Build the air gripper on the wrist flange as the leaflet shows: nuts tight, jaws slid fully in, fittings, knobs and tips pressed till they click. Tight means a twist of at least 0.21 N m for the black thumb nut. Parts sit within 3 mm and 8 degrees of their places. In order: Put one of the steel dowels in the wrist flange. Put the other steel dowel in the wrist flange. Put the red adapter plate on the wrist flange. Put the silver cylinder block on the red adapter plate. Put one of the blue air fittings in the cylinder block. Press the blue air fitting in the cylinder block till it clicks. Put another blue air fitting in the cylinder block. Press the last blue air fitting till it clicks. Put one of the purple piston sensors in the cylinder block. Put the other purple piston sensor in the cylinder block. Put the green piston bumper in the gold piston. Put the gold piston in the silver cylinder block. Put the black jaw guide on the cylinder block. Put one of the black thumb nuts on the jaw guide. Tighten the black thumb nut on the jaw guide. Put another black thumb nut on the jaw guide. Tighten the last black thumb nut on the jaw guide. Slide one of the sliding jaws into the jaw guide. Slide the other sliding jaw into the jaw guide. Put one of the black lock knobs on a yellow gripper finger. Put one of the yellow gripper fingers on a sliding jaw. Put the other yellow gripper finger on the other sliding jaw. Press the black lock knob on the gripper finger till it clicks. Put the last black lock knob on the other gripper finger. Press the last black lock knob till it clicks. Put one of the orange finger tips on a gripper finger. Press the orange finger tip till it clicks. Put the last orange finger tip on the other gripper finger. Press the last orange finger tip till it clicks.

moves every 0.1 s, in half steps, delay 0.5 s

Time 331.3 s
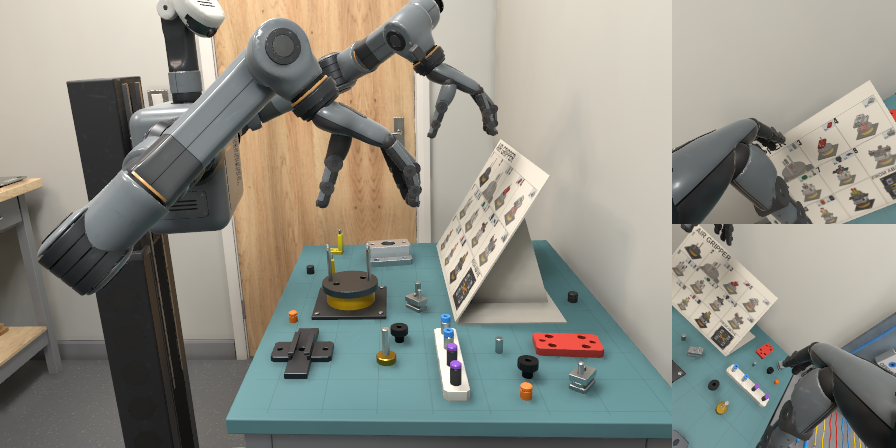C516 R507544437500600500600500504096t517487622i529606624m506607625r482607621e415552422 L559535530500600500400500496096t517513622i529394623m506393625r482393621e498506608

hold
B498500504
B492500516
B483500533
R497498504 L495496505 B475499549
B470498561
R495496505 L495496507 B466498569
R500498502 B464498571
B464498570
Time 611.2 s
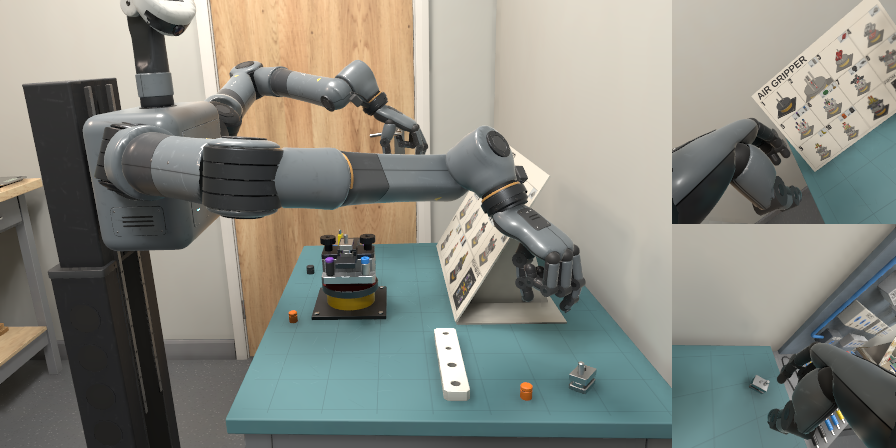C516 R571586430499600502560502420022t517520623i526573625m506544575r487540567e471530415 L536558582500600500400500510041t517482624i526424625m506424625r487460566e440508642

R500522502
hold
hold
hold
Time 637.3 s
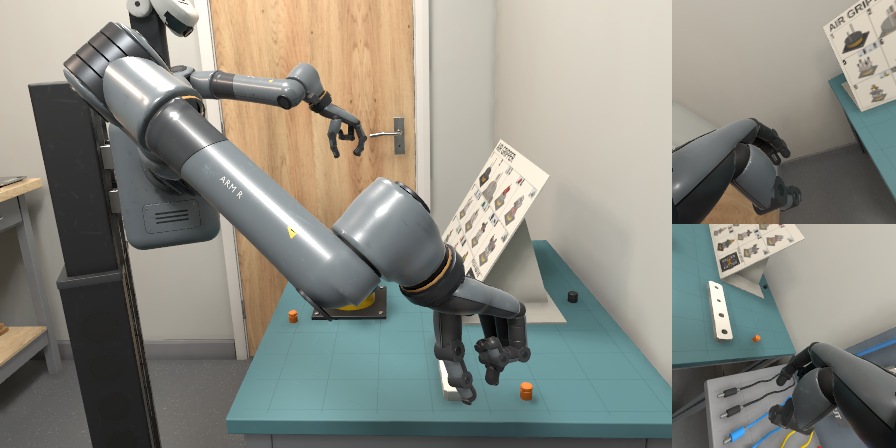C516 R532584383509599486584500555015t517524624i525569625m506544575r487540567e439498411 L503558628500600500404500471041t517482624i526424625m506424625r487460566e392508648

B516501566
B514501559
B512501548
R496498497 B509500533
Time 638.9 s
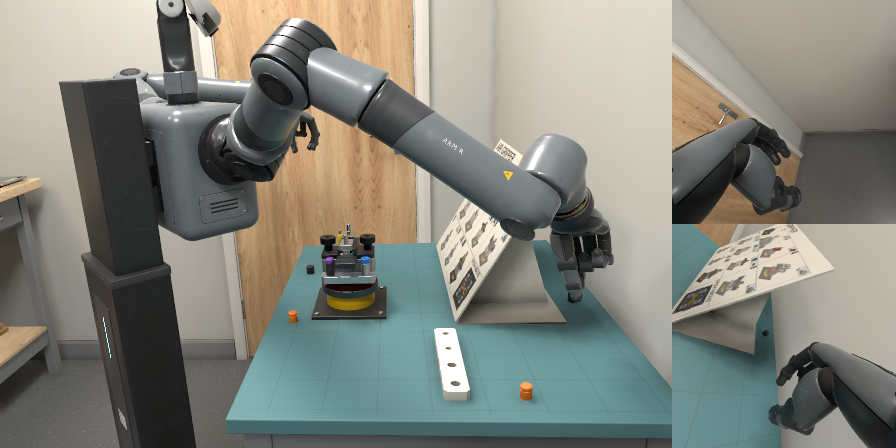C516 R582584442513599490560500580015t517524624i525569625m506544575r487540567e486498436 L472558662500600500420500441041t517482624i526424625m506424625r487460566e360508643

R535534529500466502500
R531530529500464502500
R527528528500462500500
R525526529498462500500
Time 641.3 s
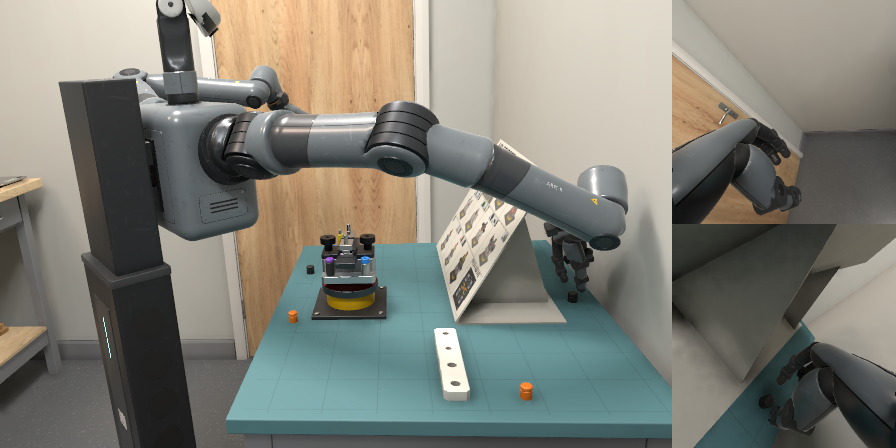C516 R603605495514599501492500600018t517523624i526570625m506544575r487540567e522527454 L472558662500600500420500440041t517482624i526424625m506424625r487460566e360508643

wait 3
R502514498498500500500
R503528496
R502532498
R502524498
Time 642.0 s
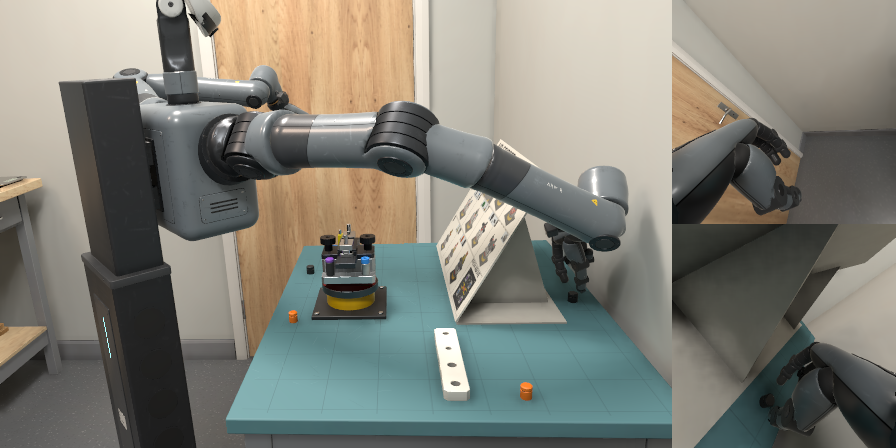C516 R602605495514599501492500600018t517523624i526570625m506544575r487540567e521527454 L472558662500600500420500440041t517482624i526424625m506424625r487460566e360508643

R500514500e506502509
hold
hold
hold
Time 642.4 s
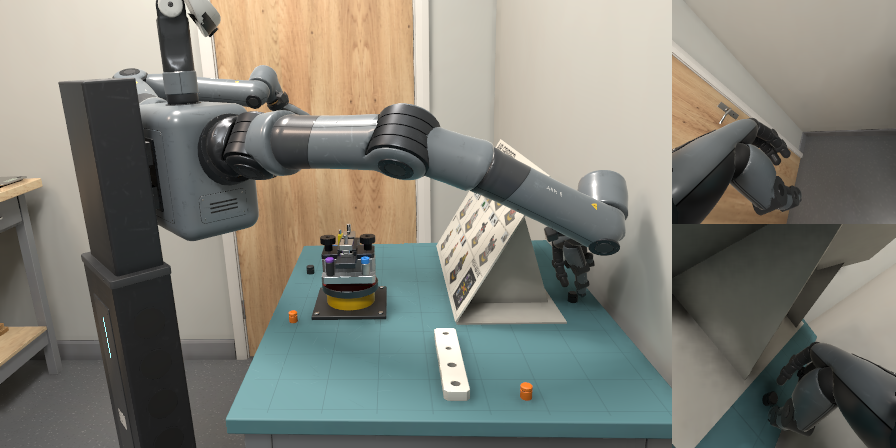C516 R603609494514599500492501600018t517523624i526570625m506544575r487540567e522529455 L472558662500600500420500440041t517482624i526424625m506424625r487460566e360508643

Rt500504500i500497500
Rt500506500i500495500
Rt500506500i500495500
Rt500505500i500495500
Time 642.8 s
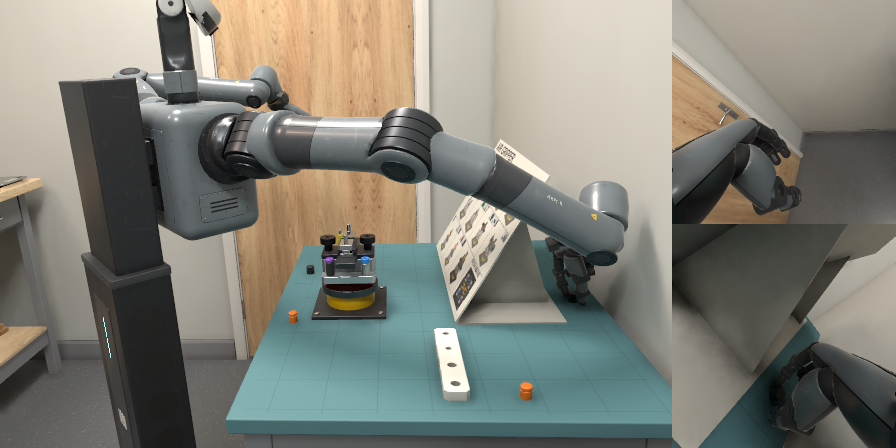C516 R603611494514599501492500600018t517523624i526570625m506544575r487540567e523529456 L472558662500600500420500440041t517482624i526424625m506424625r487460566e360508643

Rt500505500i500495500
Rt500505500i500495500
Rt500505500i500494500
Rt501505498i500495498
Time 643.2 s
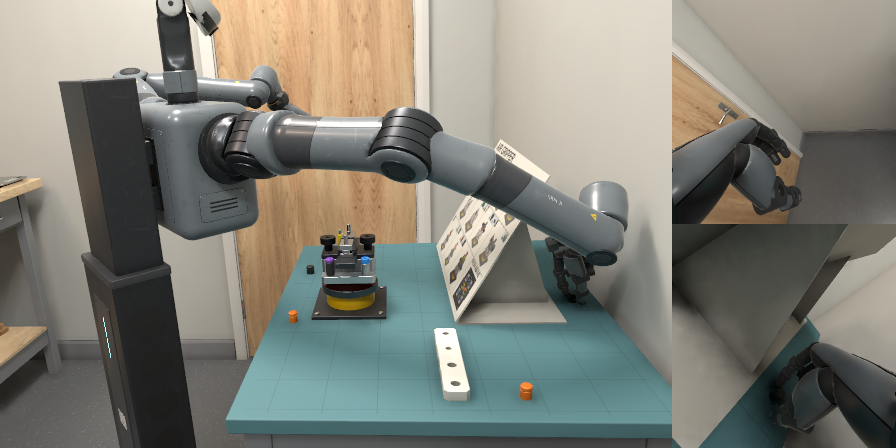C516 R603612494514599501492501600011t517528624i525566625m506544575r487540567e523529456 L472558662500600500420500440041t517482624i526424625m506424625r487460566e360508643

Rt501512496i499488495m500500497r500500498
Rt503520492i499481491r500500497
Rt503520493m500500497r500500497
Rt505520493i499481492m500500497r500500497
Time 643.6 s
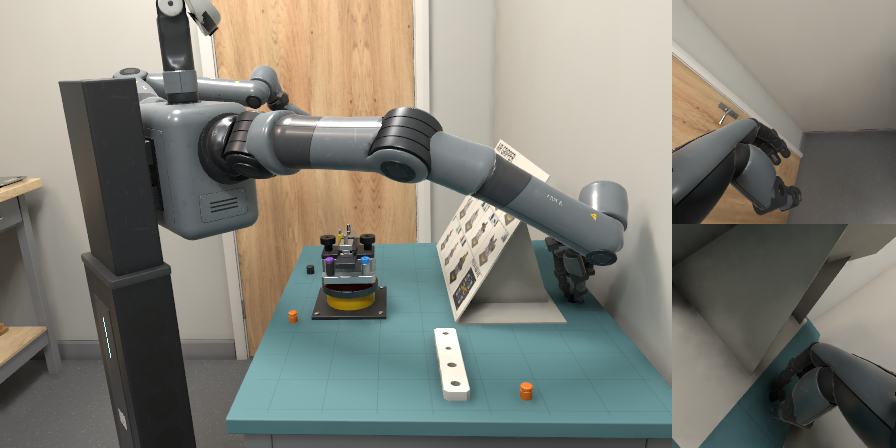C516 R603611494514599501492501600005t517531624i525562626m506544575r487540567e523529456 L472558662500600500420500440041t517482624i526424625m506424625r487460566e360508643

Rm500500497r500500497
Rm500500497r500500497
Rt507519493m500500497r500500497
R500498500
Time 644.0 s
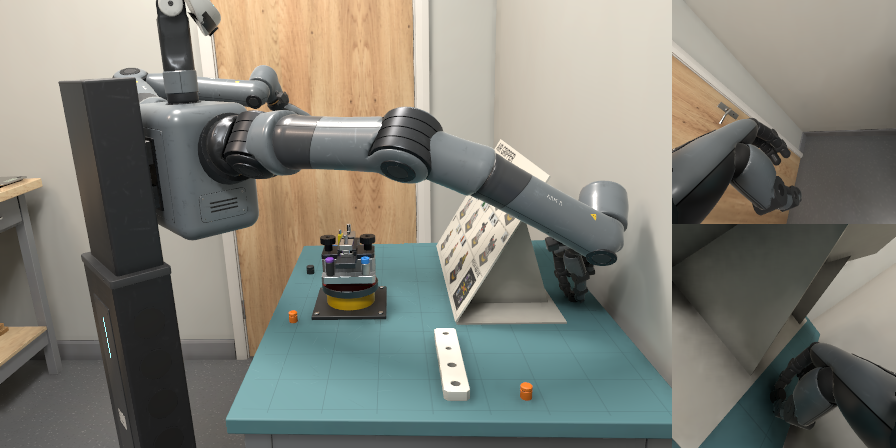C516 R603611494514599501492501600001t514534623i525559624m506544572r487540564e523529456 L472558662500600500420500440041t517482624i526424625m506424625r487460566e360508643

R499488496m500500497r500501497
R498476487
R497474465
R493480444t507519493m500501498r500501499
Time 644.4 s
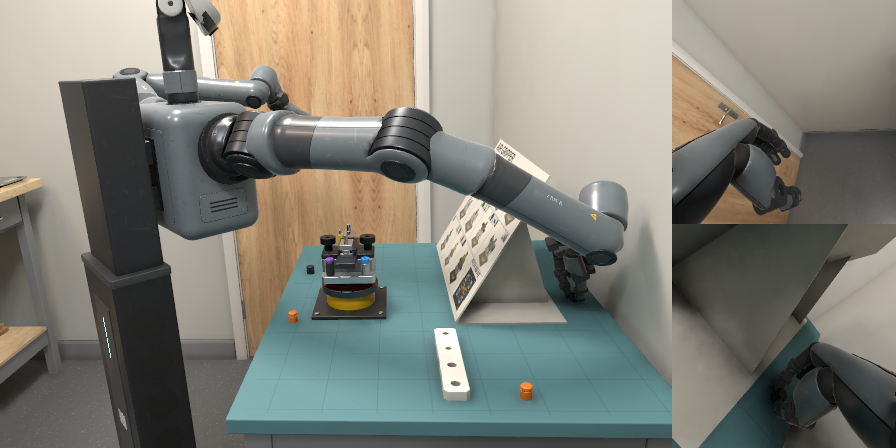C516 R603611494514599501492501600001t514534623i525559624m506544568r487540560e523529456 L472558662500600500420500440041t517482624i526424625m506424625r487460566e360508643

R491486421
R492488407500498500500
R491488400r500501499
R485486403
